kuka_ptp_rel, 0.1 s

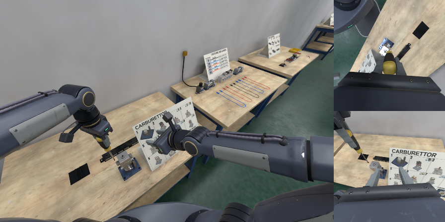R joints -40 4 -3 132 -8 5 -11, 370 28 324, 52 61 -60, 76 -65 0, 54. L joints -13 1 -2 107 -20 77 170, 358 231 327, -1 1 -100, 45 89 0, 29. Torso joints 593. Base. Camera 54 -6 772, 72 -4 -69, -6 -100 0

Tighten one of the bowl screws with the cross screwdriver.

R: PTP_REL {A1 1.42, A2 -0.41, A3 0.51, A4 -0.27, A5 2.98, A6 1.03, A7 -3.42}
L: PTP_REL {A1 0.04, A2 0.27, A3 -0.03, A4 0.39, A5 -0.06, A6 -0.64, A7 0.17}
L: GRIP(0.0)
